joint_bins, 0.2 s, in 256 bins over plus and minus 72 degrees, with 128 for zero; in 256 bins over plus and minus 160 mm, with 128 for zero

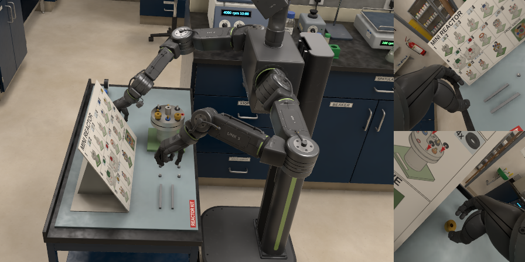R joints 77 24 -101 82 42 -59 76, 613 -68 51, 0 -1 -100, 100 1 0, 35, tips 13 15 104, 20 63 105, 5 63 105, -9 34 55, -18 33 50. L joints 121 101 -119 132 66 -64 37, 408 372 207, 0 0 -100, -100 0 0, 33, tips 12 -17 104, 20 -62 106, 5 -62 105, -8 -34 55, -18 -33 50. Torso joints 729. Base. Camera 452 1534 1146, -8 -82 -57, -100 4 8

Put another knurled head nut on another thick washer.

126 127 128 126 126 130 128 112 128 128 128 128 128 128 128 128 128 128 128 128 128 128 128 128 128 128 128 128 128 128 102 128 128 128 128 128 128 128 128 128 128 128 128 128 128 128 128 128 128 128
